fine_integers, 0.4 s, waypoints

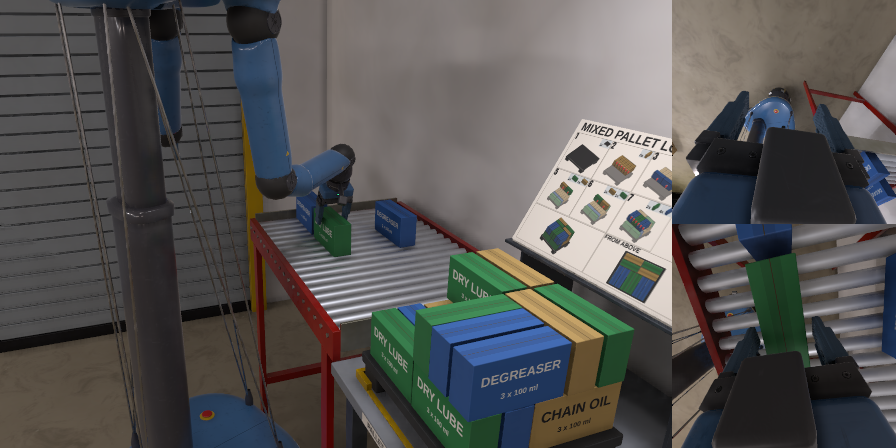R 470 -27 93, 12 32 -94, 94 -35 0, 76. L 252 658 192, 0 0 -100, 94 -34 0, 94. Base. Camera -655 -1288 687, 63 70 -34, 74 -67 1
46975,-2737,9315,-23903,-16573,-4232,7570,25150,65799,19249,-25712,-18023,18,9400,0,0,0

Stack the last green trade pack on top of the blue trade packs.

46949,-2715,9309,-23903,-16573,-4228,3834,25191,65815,19238,-25711,-18022,16,9400,23,12,0
